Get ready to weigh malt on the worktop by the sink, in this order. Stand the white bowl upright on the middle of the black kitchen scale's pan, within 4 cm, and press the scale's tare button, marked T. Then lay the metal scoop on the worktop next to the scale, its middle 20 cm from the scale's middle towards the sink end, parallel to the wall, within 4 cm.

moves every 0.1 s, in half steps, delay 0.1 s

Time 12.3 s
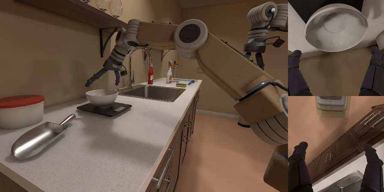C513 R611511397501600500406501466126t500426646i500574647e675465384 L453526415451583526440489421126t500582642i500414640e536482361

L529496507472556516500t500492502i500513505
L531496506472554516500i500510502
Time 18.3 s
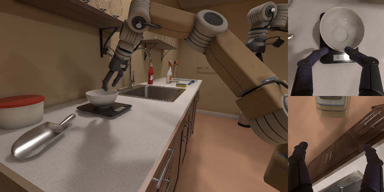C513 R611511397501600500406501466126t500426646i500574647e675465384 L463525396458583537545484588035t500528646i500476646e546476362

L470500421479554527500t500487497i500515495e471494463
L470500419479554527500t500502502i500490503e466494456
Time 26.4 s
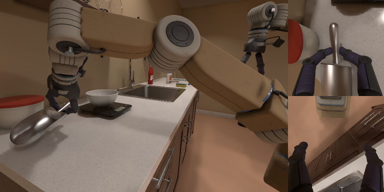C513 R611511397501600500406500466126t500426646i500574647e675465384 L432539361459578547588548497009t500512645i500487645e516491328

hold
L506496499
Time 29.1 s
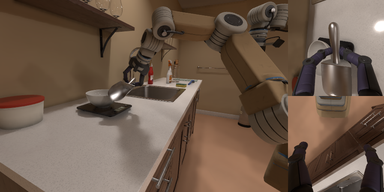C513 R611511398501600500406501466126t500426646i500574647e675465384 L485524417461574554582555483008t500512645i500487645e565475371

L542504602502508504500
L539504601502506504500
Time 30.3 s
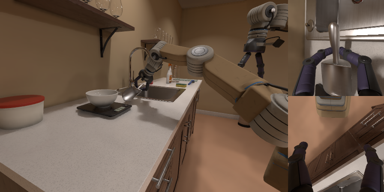C513 R610511397501600500406500466126t500426646i500574647e675465384 L492540469464572559577559475008t500512645i500487645e551498383

L476526504
L491520499
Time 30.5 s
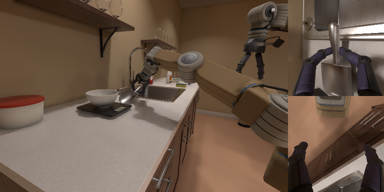C513 R610511397501600500406500466126t500426646i500574647e675465384 L487545470464572559577559475008t500512645i500487645e543504382

L500518496
L505518496
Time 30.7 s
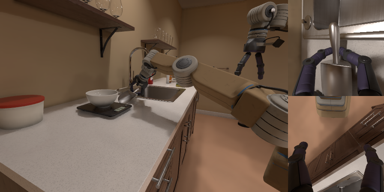C513 R610511397501600500406500466126t500426646i500574647e675465384 L485547471463572559577559475008t500512645i500487645e541506381

L504510494
hold
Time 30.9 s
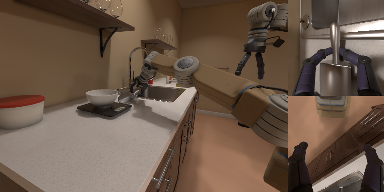C513 R611511397501600500406500466126t500426646i500574647e675465384 L485549471463572559576560475008t500512645i500487645e542507382

hold
L505496496
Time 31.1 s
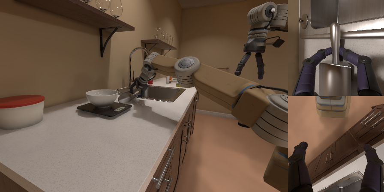C513 R611511397501600500406501466126t500426646i500574647e675465384 L485550471463572559576560475008t500512645i500487645e542507383

hold
L505498496502500499500
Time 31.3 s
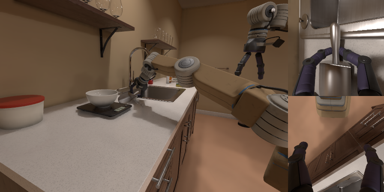C513 R611511397501600500406501466126t500426646i500574647e675465384 L485550471463572559576560475008t500512645i500487645e542507383

hold
hold
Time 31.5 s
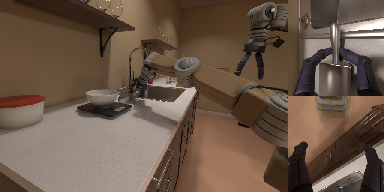C513 R611511397501600500406501466126t500426646i500574647e675465384 L485550471464572559576559475008t500512645i500487645e542507383

hold
hold
L506496493
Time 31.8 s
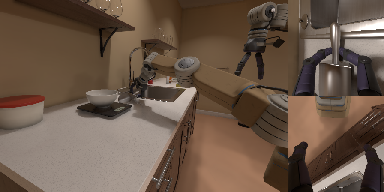C513 R611511397501600500406501466126t500426646i500574647e675465384 L485550471464572560577559475008t500512645i500487645e542507383

L505496491
hold
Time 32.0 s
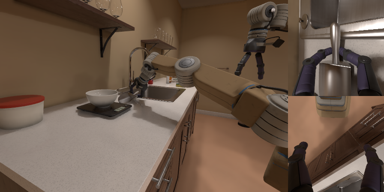C513 R611511397501600500406501466126t500426646i500574647e675465384 L485550471464572560577559475008t500512645i500487645e543506383

L504496494
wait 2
Lt500487494i500521490
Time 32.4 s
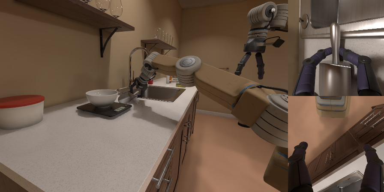C513 R611511397501600500406501466126t500426646i500574647e675465384 L485550470464572560577559475008t500512645i500487645e543506383

Lt500499500i500501500
Lt500502500i500498500
Lt500504500i500496500
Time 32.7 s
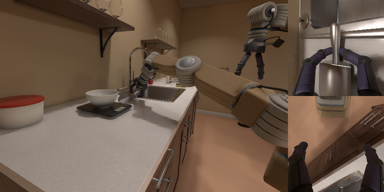C513 R611511397501600500406501466126t500426646i500574647e675465384 L485550470464572560577559475009t500512645i500487646e543506383

Lt500504499
Li500498500
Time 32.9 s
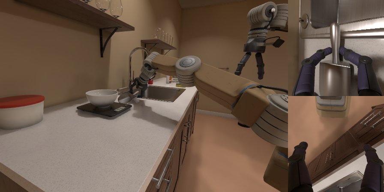C513 R611511397501600500406501466126t500426646i500574647e675465384 L485550470464572560577559475014t500515645i500484646e543506383

Lt500501500
Lt500502501i500498500
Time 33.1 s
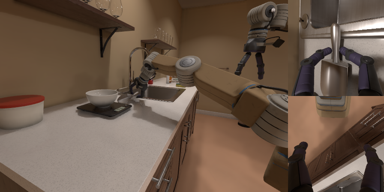C513 R611511397501600500406501466126t500426646i500574647e675465384 L485550470464572560577559475018t500517644i500483646e543506383

L507490491
L511476484i500499500
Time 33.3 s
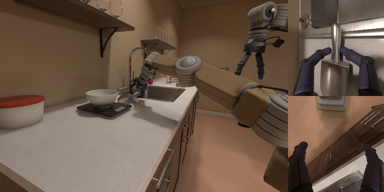C513 R611511397501600500406501466126t500426646i500574647e675465384 L485550470464572560577559475019t500518645i500482646e543506383

L519454474
L524436464t500501500i500499500
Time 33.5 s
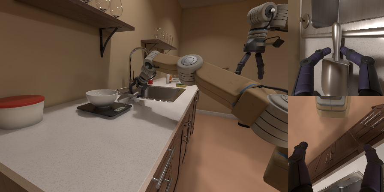C513 R610511397501600500406501466126t500426646i500574647e675465384 L486548469464571560577559475021t500519645i500481646e545504383

L526422458
L527412458t500502501i500499501e525444478
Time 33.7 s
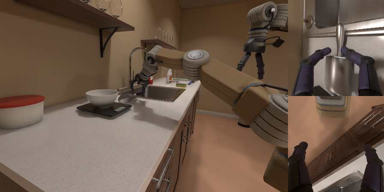C513 R611511397501600500406501466126t500426646i500574647e675465384 L488542466464571560576560476021t500519645i500481646e551498383

L527410458
L527416462
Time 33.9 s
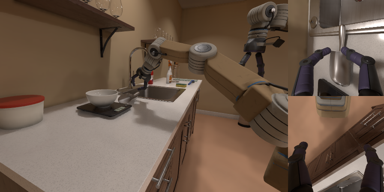C513 R611511397501600500406501466126t500426646i500574647e675465384 L490533462464571560576560476023t500520646i500480646e554492382

L521430469
L516450476
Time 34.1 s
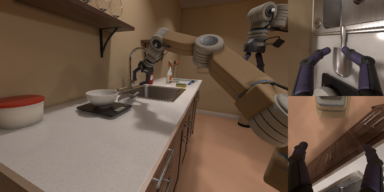C513 R611511397501600500406501466126t500426646i500574647e675466384 L493524458464571560576560476024t500521646i500480647e557487379

L511470484
L505486491i500499500
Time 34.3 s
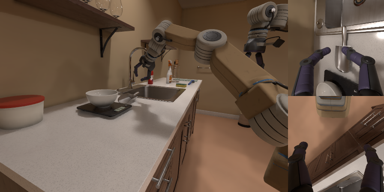C513 R611511397501600500406501466126t500426646i500574647e675466384 L494519456464571560576560475024t500521646i500480647e557484377

hold
hold
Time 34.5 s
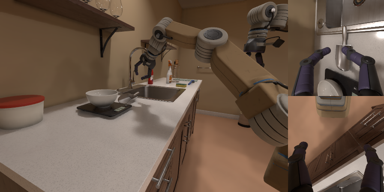C513 R611511397501600500406501466126t500426646i500574647e675466384 L494517455464571560576560475024t500521646i500480647e557483376

hold
L506496498
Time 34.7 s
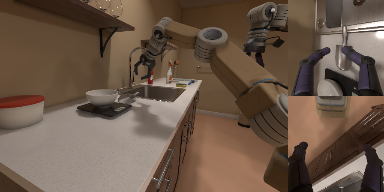C513 R611511397501600500406501466126t500426646i500574647e675466384 L494517455464572560577559475025t500521646i500479647e556483376

hold
L504496500
hold
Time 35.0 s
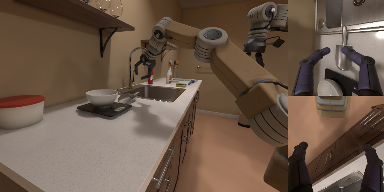C513 R611511397501600500406501466126t500426646i500574647e675466384 L494517455464572560577559475025t500521646i500479647e557483376

hold
hold
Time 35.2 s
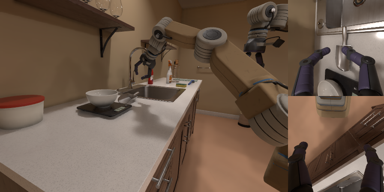C513 R611511397501600500406500466126t500426646i500574647e675466384 L494517456464572560577559475025t500521646i500479647e556483376

hold
hold
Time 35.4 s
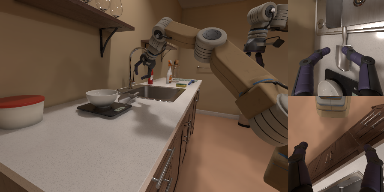C513 R611511397501600500406501466126t500426646i500574647e675466384 L494517456464572560577559475025t500521646i500479647e556483376

hold
hold
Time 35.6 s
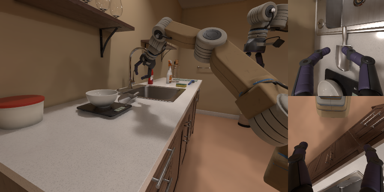C513 R611511397501600500406501466126t500426646i500574647e675466384 L494517456464572560577559475025t500521646i500479647e556483376

hold
hold
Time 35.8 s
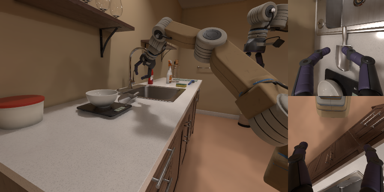C513 R611511397501600500406501466126t500426646i500574647e675466384 L494517456464572560577559475025t500521646i500479647e556483376

hold
hold
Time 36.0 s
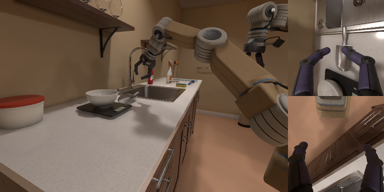C513 R611511397501600500406501466126t500426646i500574647e675466384 L494517456464572560577559475025t500521646i500479647e556483376

done
